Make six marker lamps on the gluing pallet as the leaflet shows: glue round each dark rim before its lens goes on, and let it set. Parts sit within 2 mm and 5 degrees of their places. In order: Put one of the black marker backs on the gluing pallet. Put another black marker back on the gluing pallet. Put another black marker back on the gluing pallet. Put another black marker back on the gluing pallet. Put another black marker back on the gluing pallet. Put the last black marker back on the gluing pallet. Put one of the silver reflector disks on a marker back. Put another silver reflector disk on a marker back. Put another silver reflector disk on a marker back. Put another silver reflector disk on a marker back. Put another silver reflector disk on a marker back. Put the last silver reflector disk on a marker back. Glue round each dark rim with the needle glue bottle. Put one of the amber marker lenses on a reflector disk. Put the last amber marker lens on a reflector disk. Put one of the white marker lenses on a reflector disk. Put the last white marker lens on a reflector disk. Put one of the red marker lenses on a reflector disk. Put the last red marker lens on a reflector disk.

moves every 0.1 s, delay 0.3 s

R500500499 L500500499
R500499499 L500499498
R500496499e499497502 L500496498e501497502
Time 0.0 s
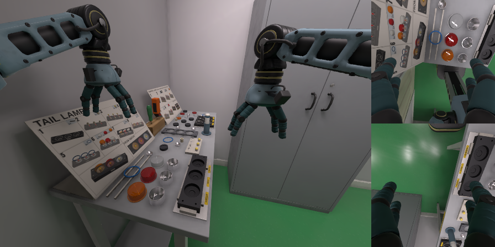C523 R552539336500600500401500510112t519434631i519566631m481566631r481434631e577508267 L441528345500600500599500490112t519566631i519434631m481434631r481566631e423509280 E506522

R500492498e500493501 L501492498e501493501
R500487498e500488501 L501487499e501488502
R501482498e500483501 L501482499e501483502
R501478499e499479501 L500478499e501479502
R501473499e499475502 L500473499e502475502
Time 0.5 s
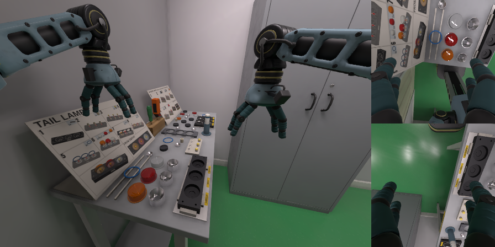C523 R552539336500600500401500510112t519434631i519566631m481566631r481434631e577509267 L441527345500600500599500490112t519566631i519434631m481434631r481566631e423510280 E506522

R500469499e498473502 L500469498e503472502
R500465498e497471503 L500465498e506471503
R500465498e497471502 L501465498e506470503
R500466499e497471502 L501466499e506470502
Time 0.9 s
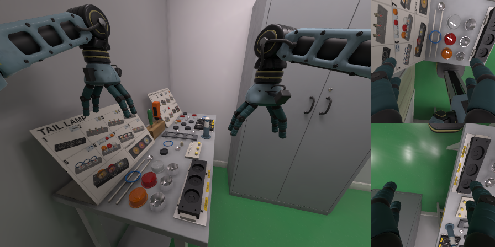C523 R552539336500600500401500511112t519434631i519566631m481566631r481434631e577509267 L441527345500600500599500490112t519566631i519434631m481434631r481566631e424510280 E506522

R500467499e498471502 L500467499e505469502
R500469499e498471502 L500468499e503470501
R500469499e499471502 L500469498e502470501
R500469498e499471501 L500469498e502470501
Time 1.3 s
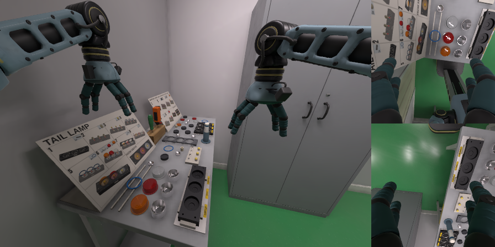C523 R552538336500600500401500511112t519434631i519566631m481566631r481434631e576509267 L441526345500600500599500489112t519566631i519434631m481434631r481566631e425510280 E506522

R501470498e499471501 L500470498e500472502
R501470498e499471501 L500470499e502471502
R501471499e499471501 L501471499e500472502
R500470499e499471502 L501470499e502471502
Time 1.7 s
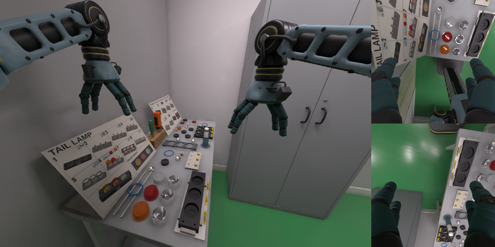C523 R552537336500600500401500511112t519434631i519566631m481566631r481434631e576509268 L441526345500600500599500490112t519566631i519434631m481434631r481566631e425510280 E506522

R500470499e499471502 L501470498e500471502
R500469498e499471502 L500468498e503470501
R500469498e499471502 L500469498e502471502
R500470498e500471502 L500470498e501471502
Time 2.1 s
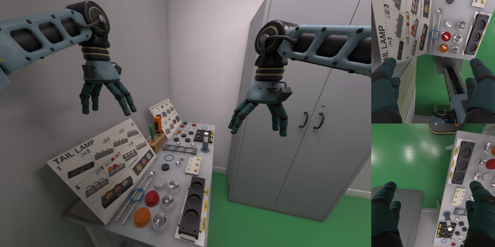C523 R552538336500600500401500511112t519434631i519566631m481566631r481434631e576509267 L441526345500600500599500489112t519566631i519434631m481434631r481566631e425510280 E506522

R500469499e499471502 L500469498e502471502
R501470499e499471502 L500470499e500471502
R501469499e499470502 L500469499e502470502
R501470498e500470501 L501470498e500471502
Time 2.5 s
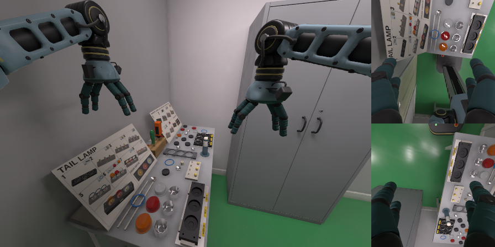C523 R552537336500600500401500510112t519434631i519566631m481566631r481434631e576509267 L441526345500600500599500490112t519566631i519434631m481434631r481566631e425510280 E506522

R500469498e499471501 L501469498e502471502
R500470498e499471501 L500470498e500472502
R500470498e499471502 L500470498e501472502
R500470499e499471502 L500470498e502471502
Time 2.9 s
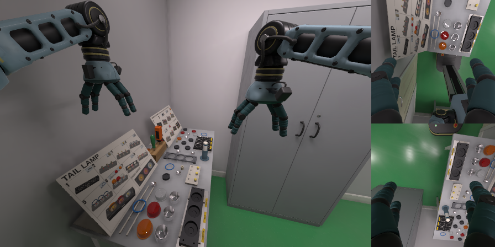C523 R552538336500600500401500510112t519434631i519566631m481566631r481434631e576509267 L441526345500600500599500489112t519566631i519434631m481434631r481566631e425510280 E506522

R500470499e499471502 L500470498e502471502
R500470499e499471502 L500470498e501471502
R501469498e499471502 L501469498e502471502
R501469498e499471502 L501469498e503471502
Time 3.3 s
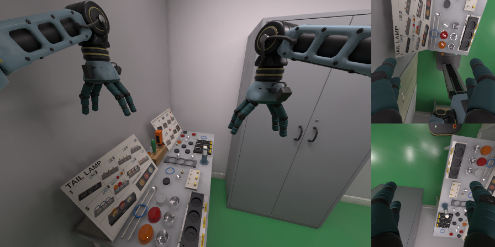C523 R552538336500600500401500511112t519434631i519566631m481566631r481434631e576509267 L441526345500600500599500490112t519566631i519434631m481434631r481566631e425510280 E506522

R501469498e499471502 L500469498e503471502
R500470498e499471502 L500470498e501472502
R500470498e499471502 L500470498e502471502
R500470498e499471502 L500470499e502472502
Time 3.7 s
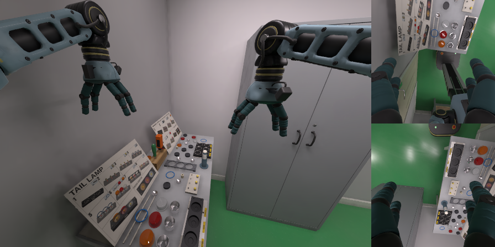C523 R552537336500600500401500511112t519434631i519566631m481566631r481434631e576509267 L441526345500600500599500490112t519566631i519434631m481434631r481566631e425510280 E506522

R500470498e499471502 L500470499e501472503
R501472498e501471502 L501472498e498472502
R501476498e502471501 L501476498e495472501
R501480499e502476501 L501480498e496477500
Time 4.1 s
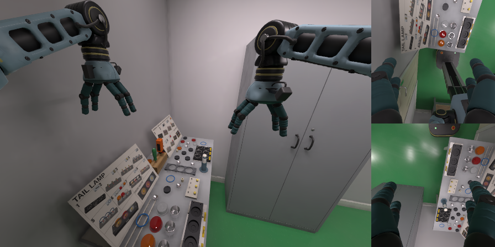C523 R552538336500600500401500510112t519434631i519566631m481566631r481434631e576509267 L441526345500600500599500490112t519566631i519434631m481434631r481566631e425510280 E506522

R500485499e501483501 L500485498e498483501
R500490498e499490502 L500490498e500490501
hold
hold
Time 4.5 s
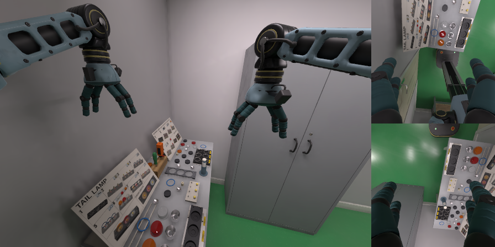C523 R552539336500600500401500510112t519434631i519566631m481566631r481434631e577509267 L441527345500600500599500490112t519566631i519434631m481434631r481566631e424510280 E506522

hold
hold
R501507497500498500500t500511500i500490500m500490500r500510500
R503517496500495500500t500512500i500488500m500488500r500512500e514505500
R505531494500491500500t500511500i500489500m500489500r500511500e525510499
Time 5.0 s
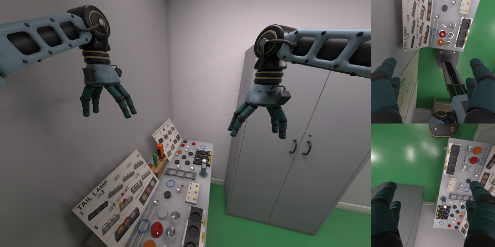C523 R552539335500600500401500510112t519434631i519566631m481566631r481434631e577508267 L441528345500600500599500490112t519566631i519434631m481434631r481566631e423509279 E506522

R507542492500487500500t500510499i500490499m500490499r500510499
R508552490500484500500t500511500i500489500m500489500r500511500
R509560489500481500500t500511500i500489500m500489500r500511500e535519498
R509564488500480501500t500512500i500488500m500488500r500512500e537524500
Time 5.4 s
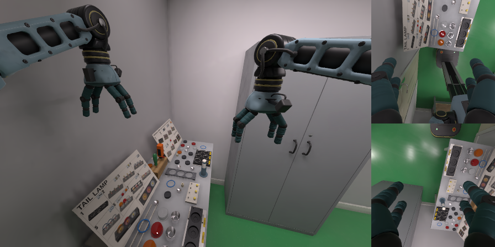C523 R553545335500600500400500505092t519446631i519555632m481555632r481445632e581509266 L441528345500600500599500490112t519566631i519434631m481434631r481566631e423509280 E506522

R509566488500479501500t500512500i500489500m500489500r500511500
R509566488500480501500t500505500i500489500m500489500r500511500
R509566488500480500500t500505500i500496500m500496500r500504500e528528503
R509566488500480500500i500495500m500495500r500505500e527532504
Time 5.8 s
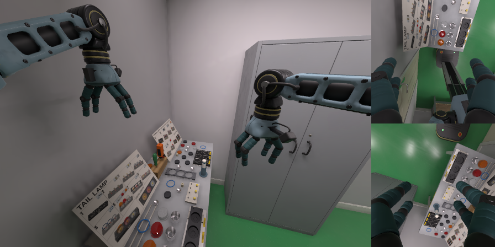C523 R555563332500600500401500486066t519460631i519542631m481542631r481458631e591514265 L441528345500600500599500490112t519566631i519434631m481434631r481566631e423509280 E506522

R509566488500480500500t500507499i500492499m500492499r500508499
R509563489500480500500t500501500i500499500m500499500r500501500
R508557489500482500500i500499500m500499500r500501500
R506547491500485500500e515527504
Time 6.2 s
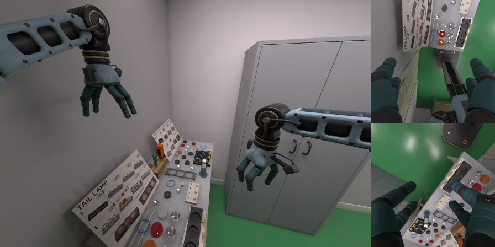C523 R558584329500600500406500465053t519466631i519535631m481535631r481465631e601522266 L441528345500600500599500490112t519566631i519434631m481434631r481566631e423509280 E506522

R505536492501489500500
R503523495501493500500
hold
hold
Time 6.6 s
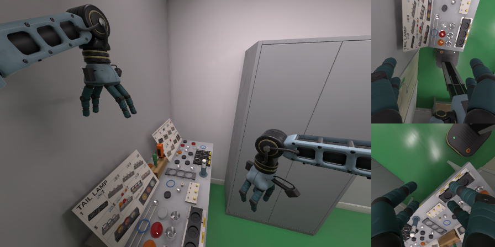C523 R560602326500600500415500448050t519467631i519533631m481533631r481467631e606531267 L441528345500600500599500489112t519566631i519434631m481434631r481566631e423509279 E506522

hold
hold
hold
hold
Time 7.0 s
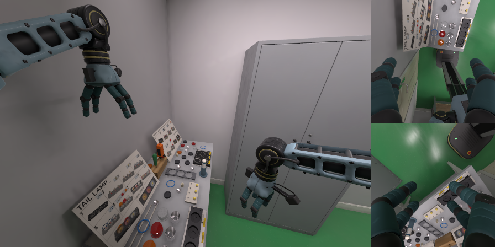C523 R561606326500600501417501444050t519467631i519533631m481533631r481467631e608535267 L441528345500600500599500490112t519566631i519434631m481434631r481566631e423509279 E506522

R500499498
hold
R500499497
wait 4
B500499501
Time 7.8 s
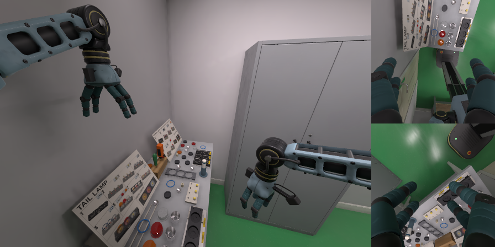C523 R561606325500600501417501444050t519467631i519533631m481533631r481467631e609535267 L441528345500600500599500490112t519566631i519434631m481434631r481566631e423509280 E506522

B502496505
B504490510
B507485516
B509479522
B512474528
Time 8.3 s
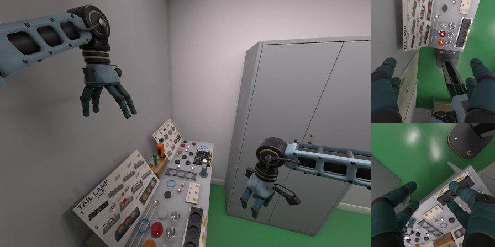C522 R561606325500600501417501444050t519467631i519533631m481533631r481467631e609535267 L441528345500600500599500490112t519566631i519434631m481434631r481566631e424509280 E506522

B514469533
B516465538
B518461543
B521457548
